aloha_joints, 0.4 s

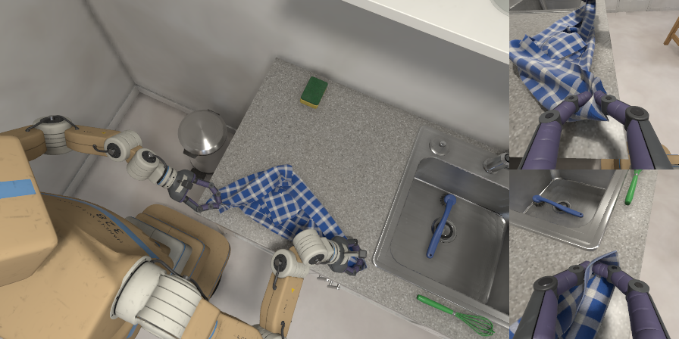R joints -14 45 6 113 43 -90 128, 308 -652 967, 23 -68 -70, -95 -31 0, 0, tips 0 -9 145, 0 5 144. L joints 45 -1 -76 91 -37 -24 141, 275 -210 967, 3 -85 -53, -100 -4 0, 0, tips 0 6 147, 0 -10 147. Torso joints 580. Camera 142 -389 1956, 27 12 -96, 43 -90 1
[0.793, -0.010, -1.323, 1.581, -0.640, -0.424, 2.455, 0.00, 0.000, 0.006, 0.147, 0.000, -0.010, 0.147, -0.239, 0.793, 0.102, 1.976, 0.757, -1.575, 2.239, 0.00, 0.000, -0.009, 0.145, 0.000, 0.005, 0.144, 0.580]

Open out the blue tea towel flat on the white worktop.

[0.762, 0.138, -1.301, 1.807, -0.606, -0.422, 2.484, 0.00, 0.000, -0.023, 0.129, 0.000, 0.030, 0.120, -0.645, 1.026, 0.104, 2.133, 0.944, -1.412, 2.416, 0.00, 0.000, 0.001, 0.140, 0.000, -0.008, 0.138, 0.580]
